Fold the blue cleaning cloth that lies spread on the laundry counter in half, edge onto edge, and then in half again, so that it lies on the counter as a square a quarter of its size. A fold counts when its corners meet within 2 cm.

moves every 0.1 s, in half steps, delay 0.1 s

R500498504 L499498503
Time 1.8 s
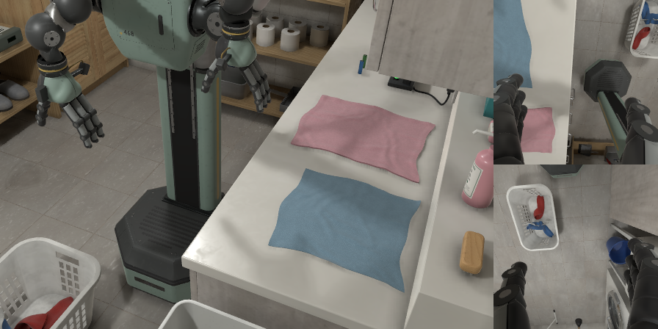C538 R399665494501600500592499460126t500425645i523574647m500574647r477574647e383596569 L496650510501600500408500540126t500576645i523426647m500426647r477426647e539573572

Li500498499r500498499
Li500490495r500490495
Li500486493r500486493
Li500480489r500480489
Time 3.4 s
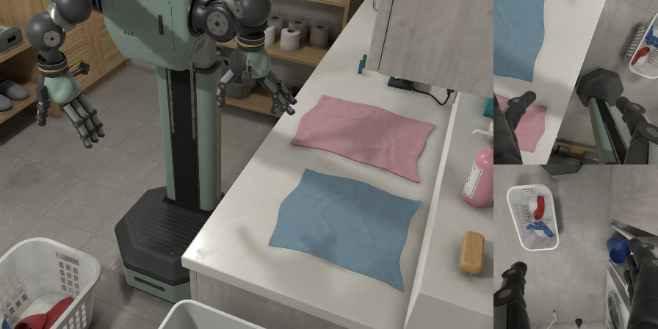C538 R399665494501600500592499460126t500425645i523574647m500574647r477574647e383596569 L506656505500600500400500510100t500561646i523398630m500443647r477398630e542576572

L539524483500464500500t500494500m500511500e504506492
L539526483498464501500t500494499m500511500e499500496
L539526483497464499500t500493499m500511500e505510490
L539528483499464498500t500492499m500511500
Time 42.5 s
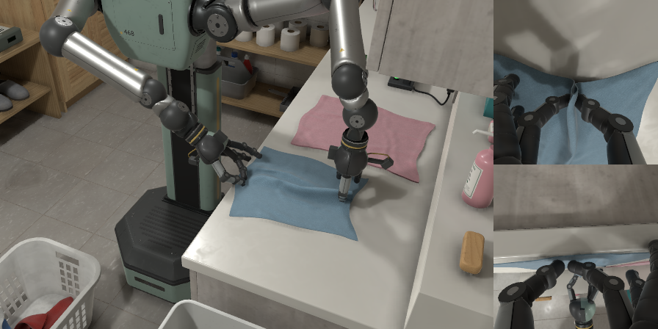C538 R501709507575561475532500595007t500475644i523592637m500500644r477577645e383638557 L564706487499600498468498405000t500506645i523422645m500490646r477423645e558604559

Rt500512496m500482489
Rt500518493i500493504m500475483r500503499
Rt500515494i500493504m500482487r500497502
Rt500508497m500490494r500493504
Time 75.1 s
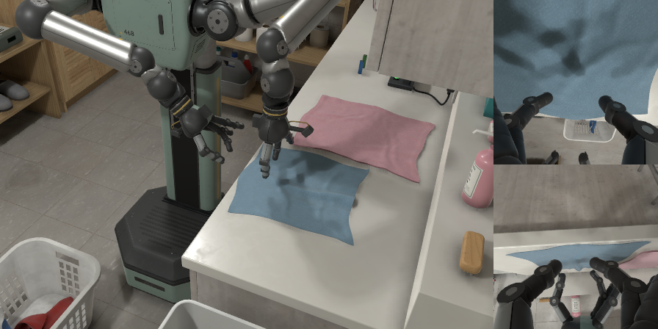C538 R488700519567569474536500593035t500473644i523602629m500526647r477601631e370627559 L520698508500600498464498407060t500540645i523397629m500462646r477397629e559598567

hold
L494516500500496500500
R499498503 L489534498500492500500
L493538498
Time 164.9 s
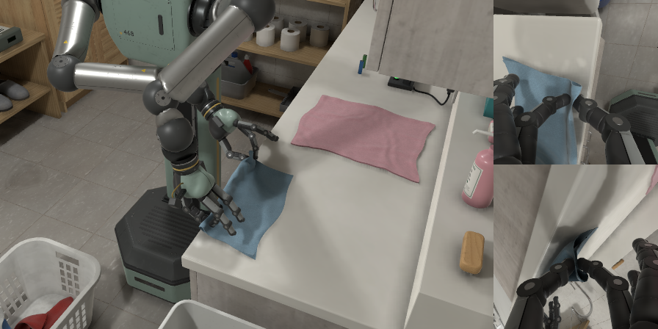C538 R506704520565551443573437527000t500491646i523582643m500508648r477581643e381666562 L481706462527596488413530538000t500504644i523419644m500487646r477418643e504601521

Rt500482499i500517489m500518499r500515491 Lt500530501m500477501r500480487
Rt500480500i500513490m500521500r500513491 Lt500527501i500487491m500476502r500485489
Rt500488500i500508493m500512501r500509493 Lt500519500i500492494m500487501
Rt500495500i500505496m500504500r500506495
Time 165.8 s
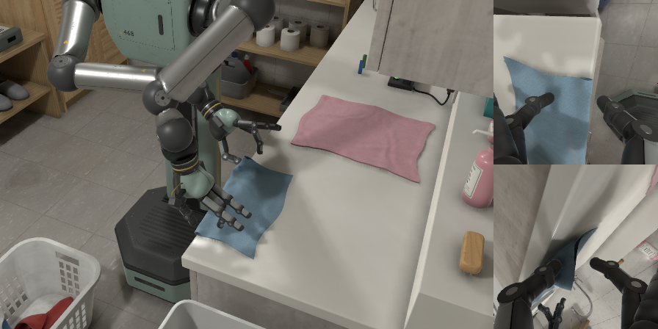C538 R506704520565551443573437527035t500473645i523603629m500526646r477603629e381666562 L481706462527596488413530538055t500537645i523397629m500464647r477399631e504601521

R491498505 L494494507
R486496509 L492490507
R479496512 L489484506
R471494513 L488478507
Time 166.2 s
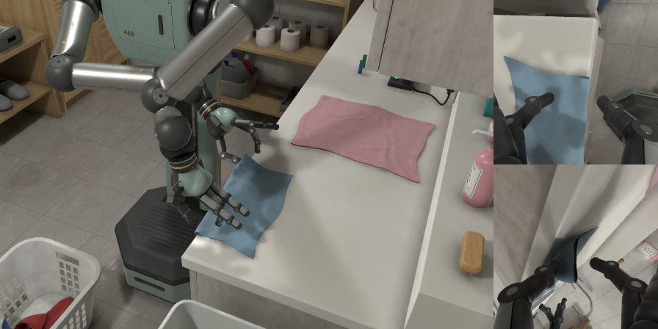C538 R503703521565551443573437527035t500473645i523603629m500526646r477603629e378667562 L479704463527595488413530538055t500537645i523397629m500464647r477399631e503600521

R467494514497496503500 L490470508501494502500
R467494514494490507500 L494466507501482504500
R466494513491484510500e462472495 L498464507502472506500e497500499
R462492508488480513500 L503462507502468506500e502500499
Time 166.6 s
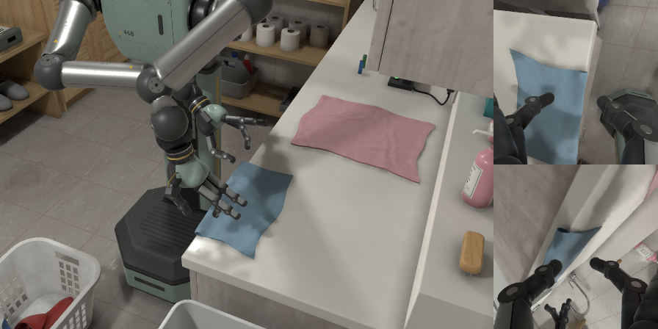C538 R496702524566551445574441534035t500473645i523603629m500526646r477603629e370664562 L478698464526596492408527528055t500537645i523397629m500464647r477399631e503598522

R460492502487478516500 L506462511502464506500
R461492498487478516500 L507466514503464507500
R463492492486478514500 L511470517501464508500e508486510
R465492487486478514500 L513474519500464506500e511486511
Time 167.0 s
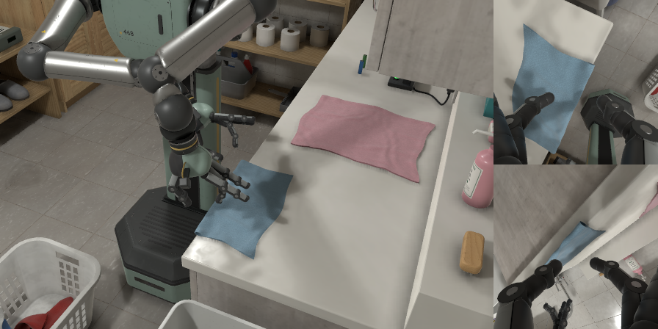C538 R488701523569553451572454552035t500473645i523603629m500526646r477603629e361656561 L480691466522598499402522502055t500537645i523397629m500464647r477399631e506595524

R467494485486476514500 L516478520500464506500e519494510
R469494480486476514500 L518482521499464509500e521490511
R471494474486476514500 L521486522498464507500e527490515
R475494473486476514500 L522488524498464507500
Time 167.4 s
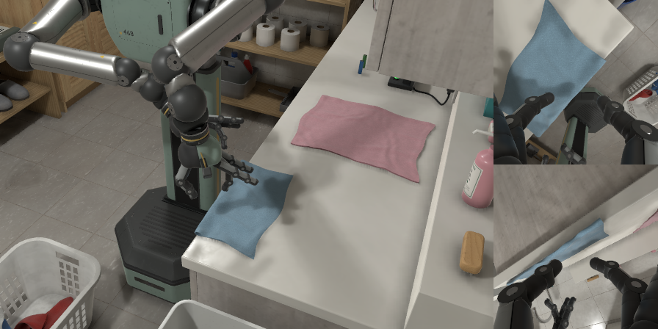C538 R482700519571556457567466567035t500473645i523603629m500526646r477603629e356651562 L483687470516599503404517478055t500537645i523397629m500464647r477400631e510593526

R477494472485478512500 L522492526498464507500e535500515
R478494470483478513500 L522494526498464507500e535494519
R479496467483476513500 L523494528498464505500
R481496466485476510500 L525496527496464506500
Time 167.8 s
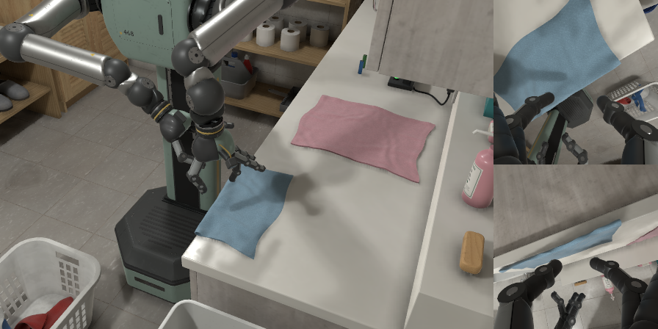C538 R476699511573558464554483582035t500473645i523603629m500526646r477603629e353643562 L489686475509599505414511450055t500537645i523397629m500464647r477400631e521592532

R483496466485476510500 L525500527496462506500e543500524
R485496465485476510500 L526500529496462506500e540500526
R486496467485476510500 L524498530496464506500e540502528
R488498468485476510500 L523500528495464504500e538502528
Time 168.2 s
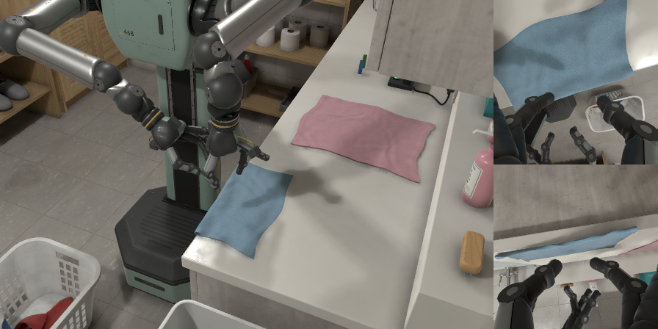C538 R473699503574560471539496592035t500473645i523603629m500526646r477603629e354639561 L494686481503600504431505427055t500537645i523397629m500464647r477400631e532593538

R491498469485476510500 L521500526493464505500e538504527
R491498471485476510500 L519500527495464504500e534502528
R493498475484478508500 L517500523495468504500e526500524
R495498481487482505500 L511498519494474502500e522506518
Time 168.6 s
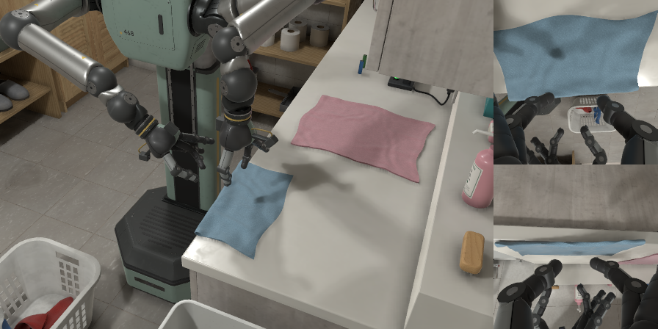C538 R471698497575562477521510597035t500473645i523603629m500526646r477603629e359635560 L498687486499600500453499412055t500537645i523397629m500464647r477400631e540593545

R496500489493490503500 L507498512498484501500
R499498496496496501500 L503498507500494500500
hold
hold
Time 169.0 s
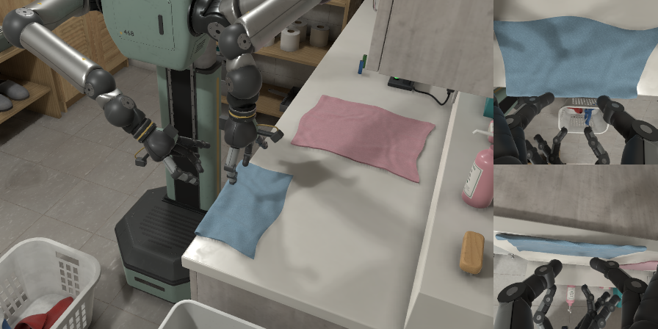C538 R471699495575563479516513598035t500473645i523603629m500526646r477603629e361634560 L499687487499600498460498408055t500537645i523397629m500464647r477400631e543594547

L497502503
L490520502500498500500
L483544500500494500500
L481564501500494500500
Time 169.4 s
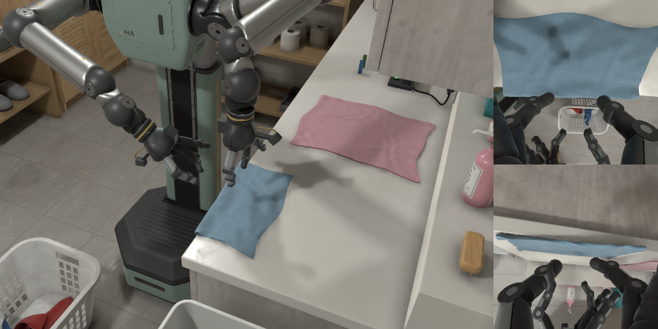C538 R471699495575563479516513598035t500473645i523603629m500526646r477603629e361634560 L498692487499600499462498408055t500537645i523397629m500464647r477400631e542596544

L484572502500496500500
L488562502
R500498504 L493544503498498501500
L497528503
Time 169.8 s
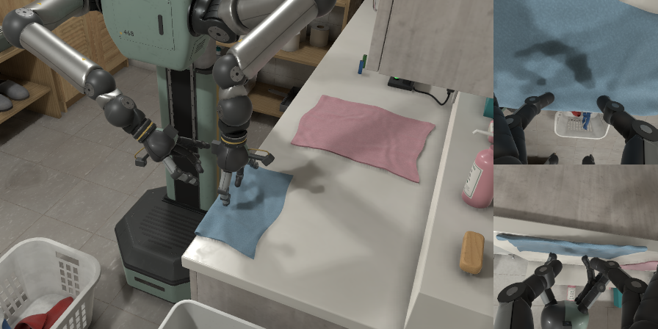C538 R471699495575563479516513598035t500473645i523603629m500526646r477603629e361634560 L495706487499600499464499407055t500537645i523397629m500464647r477400631e540600539

L500516504
L499510503
L499508503
L499506503
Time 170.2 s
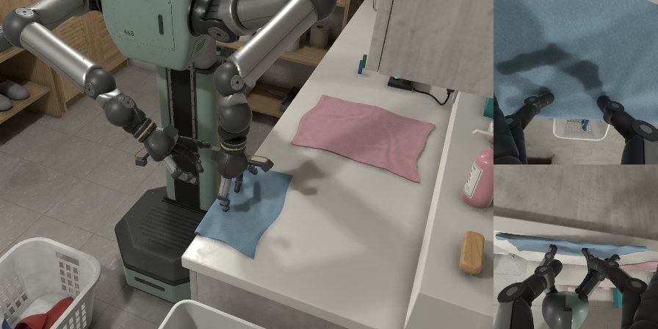C538 R471699495575563479517513598035t500473645i523603629m500526646r477603629e361634560 L495708487499600498464498407056t500537645i523397629m500464646r477400631e540601538

hold
hold
Lt500496500m500503501r500498498
Lt500495500m500505501
Lt500495500
